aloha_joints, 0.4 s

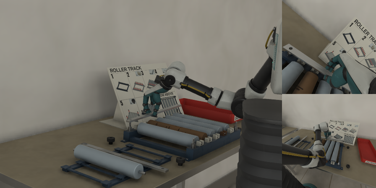R joints 19 24 92 7 -77 24, 526 -421 95, -1 -2 -100, 91 -42 0, 13, tips 14 31 124, 23 60 125, 7 60 125, -10 43 56, -22 42 51. Torso joints 430. Base. Camera 189 1366 532, 21 -96 -19, -97 -22 5
[0.331, 0.416, 1.600, 0.129, -1.342, 0.425, 0.14, 0.014, 0.031, 0.124, 0.023, 0.060, 0.125, 0.007, 0.060, 0.125, -0.010, 0.043, 0.056, -0.022, 0.042, 0.051, 0.430, 0.000, 0.000, 0.000]

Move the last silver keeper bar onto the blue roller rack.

[0.316, 0.421, 1.647, 0.133, -1.375, 0.436, 0.00, 0.022, 0.077, 0.096, 0.020, 0.036, 0.113, 0.004, 0.034, 0.109, -0.011, 0.042, 0.056, -0.022, 0.042, 0.051, 0.430, 0.000, 0.000, 0.000]
